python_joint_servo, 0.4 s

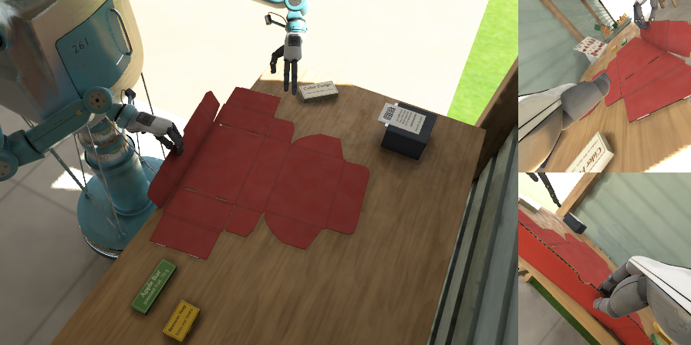R joints -3 18 -52 127 -44 -66 53, 361 -55 839, 41 5 -91, 91 9 42, 0, tips 15 39 124, 22 52 126, 4 53 124. L joints 37 45 -25 67 99 -70 -77, 521 326 833, 9 -22 -97, -40 89 -24, 44, tips 64 -89 69, 27 -144 97, 4 -153 103. Torso joints 313. Base. Camera 857 -576 1689, -26 52 -81, 90 43 0
right.servo_j([-0.052, 0.321, -0.911, 2.224, -0.763, -1.148, 0.926])
right.gripper.move(0.000)
right.move_thumb(0.015, 0.039, 0.124)
right.move_index(0.022, 0.052, 0.126)
right.move_middle(0.004, 0.053, 0.124)
left.servo_j([0.650, 0.781, -0.437, 1.164, 1.728, -1.215, -1.343])
left.gripper.move(0.044)
left.move_thumb(0.064, -0.089, 0.069)
left.move_index(0.027, -0.144, 0.097)
left.move_middle(0.004, -0.153, 0.103)
torso.move(0.313)
base.move(0.000, 0.000, 0.000)

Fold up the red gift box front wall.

right.servo_j([-0.102, 0.347, -0.925, 2.191, -0.882, -1.067, 1.025])
right.move_thumb(0.016, 0.051, 0.120)
right.move_index(0.020, 0.044, 0.122)
right.move_middle(0.004, 0.050, 0.123)
left.servo_j([0.652, 0.780, -0.438, 1.162, 1.727, -1.216, -1.343])
